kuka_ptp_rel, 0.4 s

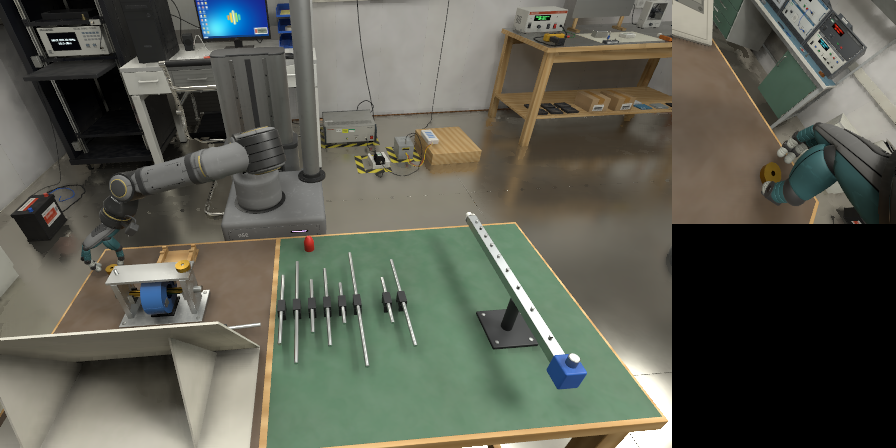R joints 158 -65 93 127 94 41 -38, 305 -344 29, 0 0 -100, 24 -97 0, 36, tips 13 16 104, 18 64 105, 3 65 105. Torso joints 486. Base. Camera 1022 159 637, -80 5 -60, 9 100 -2

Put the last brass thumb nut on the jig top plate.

PTP_REL {A1 0.74, A2 -0.34, A3 2.00, A4 0.22, A5 2.48, A6 -1.08, A7 -1.63}
GRIP(38.4)
SET_thumb({thumb_x -0.5, thumb_y -11.1, thumb_z 1.5})
SET_index({index_x -0.1, index_y 6.1, index_z 0.5})
SET_middle({middle_x 0.0, middle_y 2.0, middle_z 0.5})
